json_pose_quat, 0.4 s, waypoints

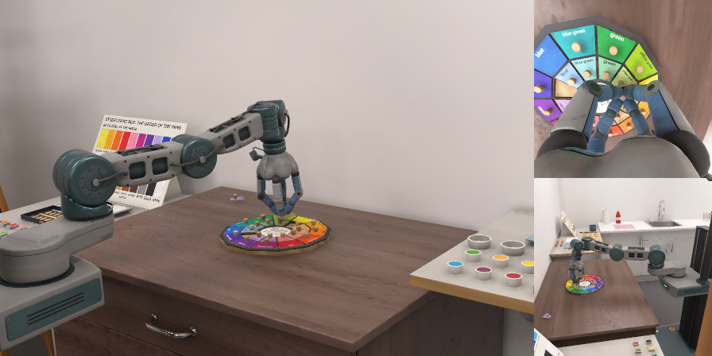R 765 -118 913, 10 -3 -100, 49 -87 7, 7, tips 0 -13 156, 13 0 156, 0 13 157, -13 0 156. Base. Camera -852 -1314 1508, 77 59 -25, 60 -80 -5
{"arm": {"position": [0.765, -0.118, 0.913], "rotation": [0.025, 0.965, 0.257, 0.043], "gripper": 0.007, "thumb": [0.000, -0.013, 0.156], "index": [0.013, 0.000, 0.156], "middle": [0.000, 0.013, 0.157], "ring": [-0.013, 0.000, 0.156]}, "base": [0.000, 0.000, 0.000]}

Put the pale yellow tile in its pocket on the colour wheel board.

{"arm": {"position": [0.770, -0.139, 0.907], "rotation": [0.027, 0.941, 0.335, 0.046], "gripper": 0.000, "thumb": [0.000, -0.006, 0.153], "index": [0.001, 0.000, 0.150], "middle": [0.000, 0.001, 0.150], "ring": [-0.002, 0.000, 0.150]}}
